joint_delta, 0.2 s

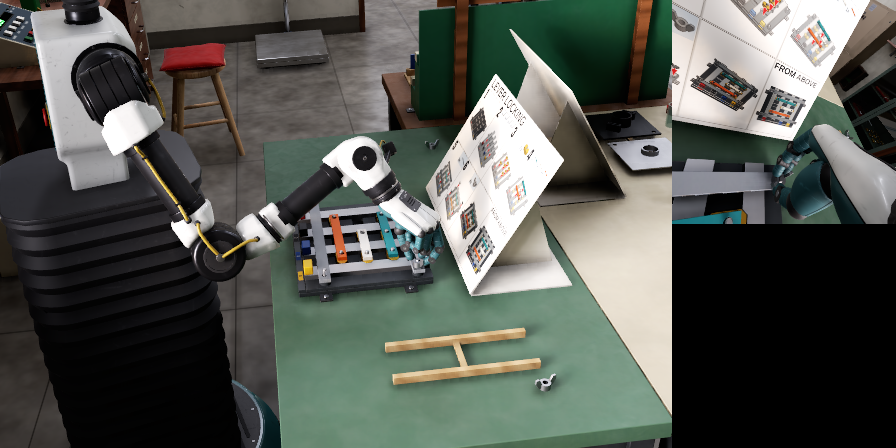R joints 19 19 103 -6 -92 41, 497 -397 55, 0 0 -100, 72 -69 0, 9, tips 12 31 123, 22 50 122, 7 61 126, -10 40 60, -21 39 55. Torso joints 327. Base. Camera -62 -1529 877, 29 81 -51, 93 -36 -5

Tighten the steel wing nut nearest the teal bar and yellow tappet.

R527465464420466572491t507512497i500499500m498487495r500501497l500501498 B500500500
